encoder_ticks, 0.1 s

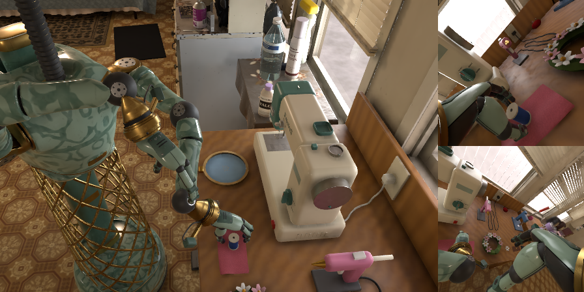R joints 143 6 61 74 114 69 -120, 455 -12 314, 0 0 -100, 100 0 0, 81, tips 13 -10 103, 18 89 104, 3 90 105. L joints 90 1 59 59 61 78 -65, 529 101 34, 10 10 -99, -70 -70 -14, 46, tips 13 -10 104, 20 -69 105, 6 -68 105. Torso joints 610. Camera 767 -274 808, -44 56 -70, 77 64 2
3677,2112,2738,2895,3348,2833,683,81,13,-10,103,18,89,104,3,90,105,3071,2055,2719,2719,2746,2932,1309,46,13,-10,104,20,-69,105,6,-68,105,610

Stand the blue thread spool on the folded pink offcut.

3677,2112,2738,2896,3348,2833,683,81,13,-10,103,18,89,104,3,90,105,3099,2066,2727,2746,2758,2948,1304,46,13,-10,104,20,-69,106,6,-68,105,610
